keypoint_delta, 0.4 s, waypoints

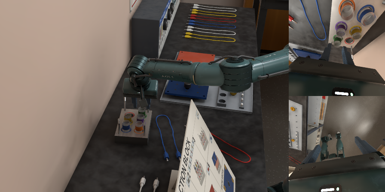R 780 562 1644, 0 100 0, 94 0 35, 110. L 5 806 1256, 5 91 41, -99 1 11, 34. Base. Camera 889, 1 52 85, 100 -2 0

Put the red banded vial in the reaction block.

R500500500 L528462536497502499506502495 B500500500
